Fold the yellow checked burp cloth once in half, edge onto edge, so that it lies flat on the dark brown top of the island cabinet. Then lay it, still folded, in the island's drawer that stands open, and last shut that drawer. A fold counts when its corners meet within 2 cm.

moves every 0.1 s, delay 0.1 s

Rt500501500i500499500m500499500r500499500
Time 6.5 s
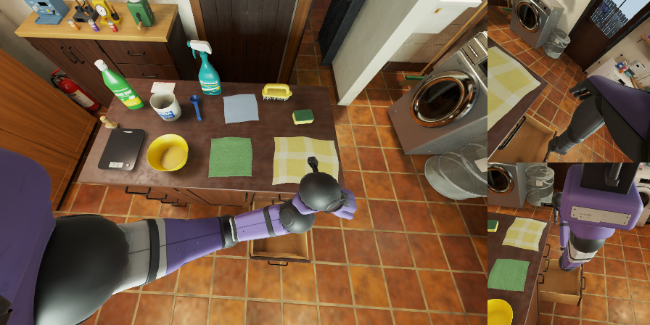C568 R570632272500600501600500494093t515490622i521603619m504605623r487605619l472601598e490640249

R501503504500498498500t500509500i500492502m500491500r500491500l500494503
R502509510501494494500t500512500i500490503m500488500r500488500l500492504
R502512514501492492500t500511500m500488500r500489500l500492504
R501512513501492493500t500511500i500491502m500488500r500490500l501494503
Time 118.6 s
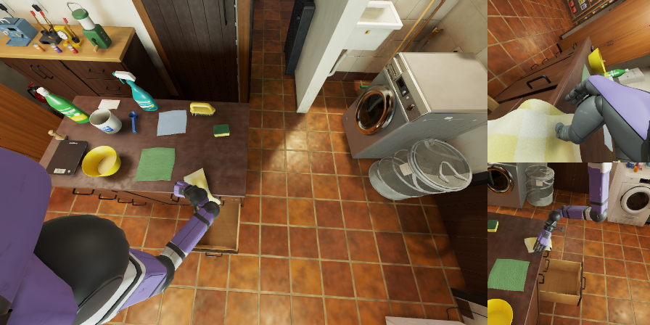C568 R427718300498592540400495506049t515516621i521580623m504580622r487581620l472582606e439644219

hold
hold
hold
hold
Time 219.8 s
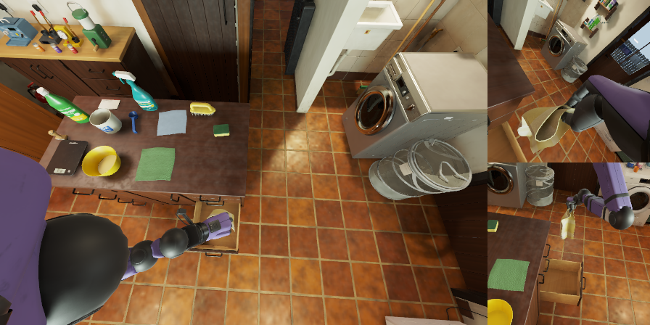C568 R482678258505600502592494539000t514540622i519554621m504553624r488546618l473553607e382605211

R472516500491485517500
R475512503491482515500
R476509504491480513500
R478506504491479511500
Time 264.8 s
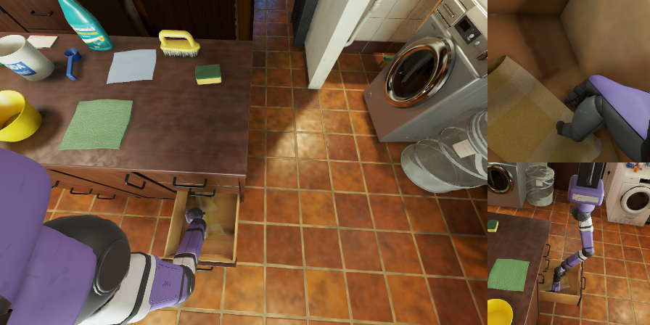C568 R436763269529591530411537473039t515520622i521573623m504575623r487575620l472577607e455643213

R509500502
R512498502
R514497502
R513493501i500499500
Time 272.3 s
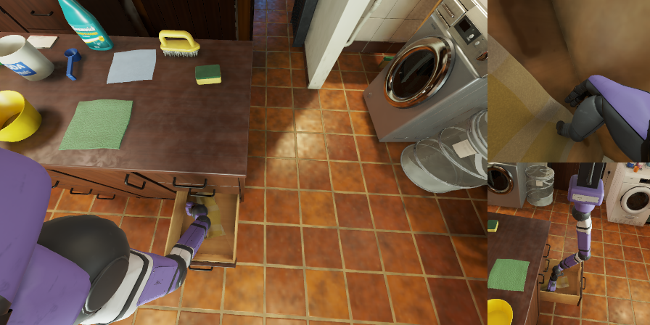C568 R433763281518589542406528481040t515520622i521575623m504575623r487575620l472577607e448645220

R509500502
R509500501
R509499501
R509498501
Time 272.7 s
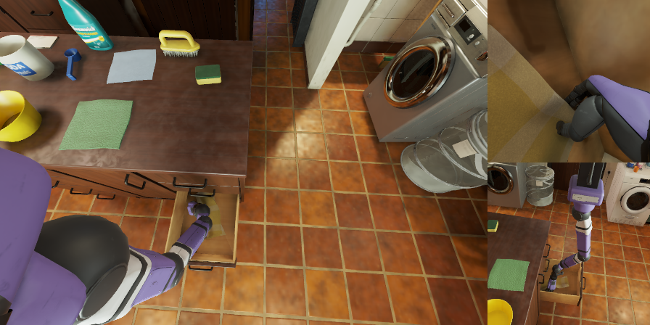C568 R437763282518589542406528481040t515520622i521575623m504575623r487575620l472577607e444645222

R508496501
R507494500
R506493500
R505493500
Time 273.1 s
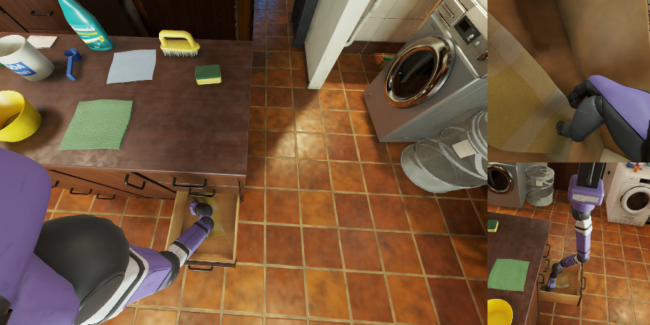C568 R440762282518589542406528481040t515520622i521575623m504575623r487575620l472577607e442645222

R505494500
R505495500
R503496500
hold
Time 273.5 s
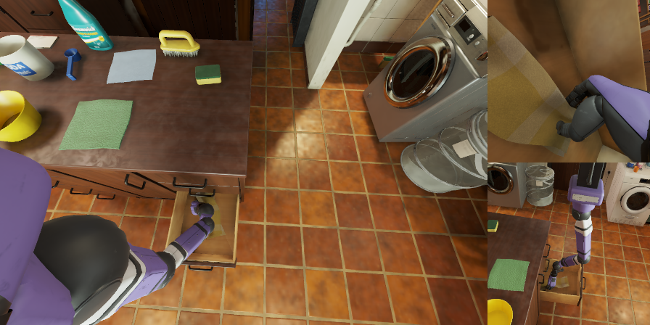C568 R442759282518589542406528481040t515520622i521575623m504575623r487575620l472577607e439645222

hold
hold
R503500496
R505500491
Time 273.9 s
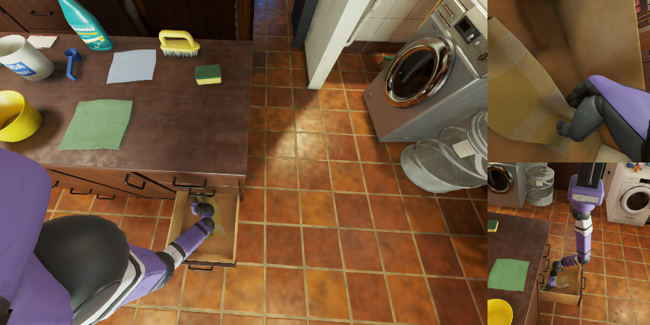C568 R442759282518589542406528481040t515520622i521575623m504575623r487575620l472577607e438644222

R506500488
R506500488
R507500489
R507500488
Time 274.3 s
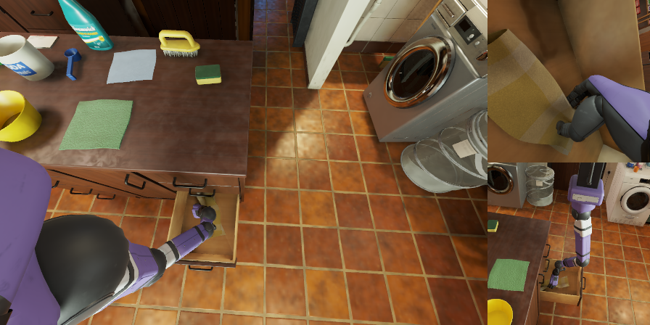C568 R445759276518589542406528481040t515520622i521575623m504575623r487575620l472577607e430643226

R507500488
R507500489
R509500491
R511500492
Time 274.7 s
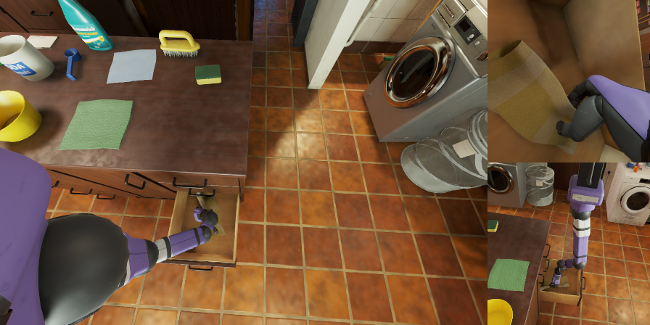C568 R448759272518589542406528481040t515520622i521575623m504575623r487575620l472577607e425643230

R513499495
R514499497
R514499498
R512499498500500500500
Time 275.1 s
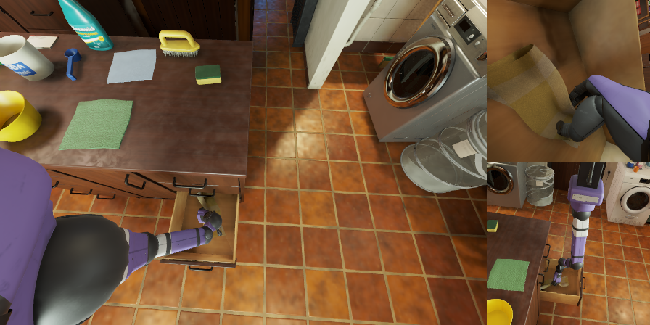C568 R453758270518589542406528481040t515520622i521575623m504575623r487575620l472577607e424643236

R505497498
R497494498
R491491498498500498500
R491489499497500497500
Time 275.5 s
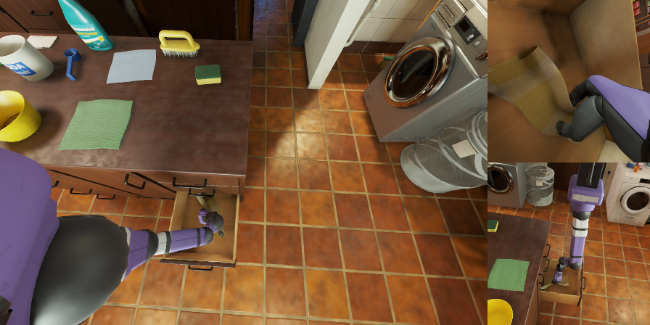C568 R454757270518589542406528481040t515520622i521575623m504575623r487575620l472577607e423643238

R493489499495500496500
R496489501494500495500
R497488501494500494500
R497488501495500494500
